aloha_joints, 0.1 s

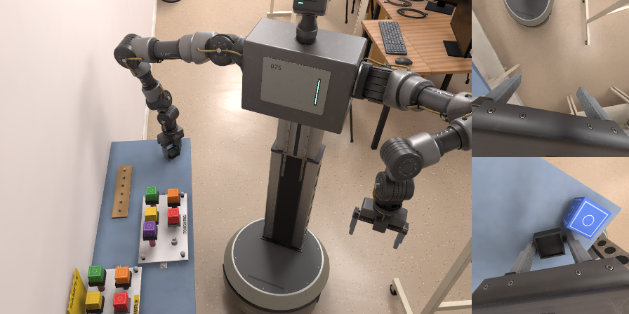R joints 26 81 -122 108 7 -26 25, 61 -523 14, 0 0 -100, -92 39 0, 62. L joints 121 48 -125 117 -71 13 155, 464 351 371, 0 0 -100, 0 100 0, 110. Torso joints 930. Base. Camera 1271 253 1359, -67 -26 -70, -38 93 2
[2.117, 0.832, -2.186, 2.043, -1.237, 0.232, 2.709, 1.00, 0.454, 1.416, -2.137, 1.891, 0.118, -0.457, 0.436, 0.56, 0.930, 0.000, 0.000, 0.000]

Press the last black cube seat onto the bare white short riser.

[2.117, 0.832, -2.186, 2.043, -1.237, 0.232, 2.709, 1.00, 0.454, 1.416, -2.138, 1.890, 0.119, -0.456, 0.436, 0.20, 0.930, 0.000, 0.000, 0.000]
